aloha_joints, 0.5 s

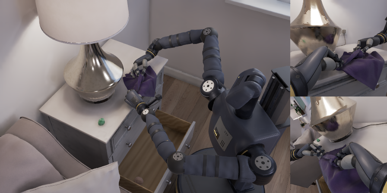R joints 50 117 -79 91 6 57 144, 355 -539 772, 23 83 -50, 97 -26 1, 0, tips 18 43 123, 26 52 126, 5 45 123, -12 83 122, -25 102 103. L joints 84 -21 -98 65 20 -9 105, 420 -428 759, -20 -75 -63, -60 60 -52, 0, tips 14 -42 126, 25 -48 125, 6 -52 127, -10 -43 56, -22 -42 51. Torso joints 392. Camera 692 661 2007, -19 -63 -75, -96 28 1
[1.470, -0.361, -1.708, 1.140, 0.347, -0.155, 1.832, 0.00, 0.014, -0.042, 0.126, 0.025, -0.048, 0.125, 0.006, -0.052, 0.127, -0.010, -0.043, 0.056, -0.022, -0.042, 0.051, 0.873, 2.046, -1.387, 1.580, 0.109, 0.994, 2.518, 0.00, 0.018, 0.043, 0.123, 0.026, 0.052, 0.126, 0.005, 0.045, 0.123, -0.012, 0.083, 0.122, -0.025, 0.102, 0.103, 0.392]

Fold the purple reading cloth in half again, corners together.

[1.469, -0.366, -1.713, 1.132, 0.348, -0.151, 1.831, 0.00, 0.020, -0.080, 0.106, 0.018, -0.031, 0.116, 0.004, -0.030, 0.114, -0.011, -0.042, 0.056, -0.021, -0.041, 0.051, 0.868, 2.039, -1.391, 1.572, 0.109, 1.002, 2.525, 0.00, 0.020, 0.072, 0.108, 0.018, 0.033, 0.118, 0.005, 0.034, 0.116, -0.012, 0.083, 0.122, -0.035, 0.111, 0.098, 0.392]
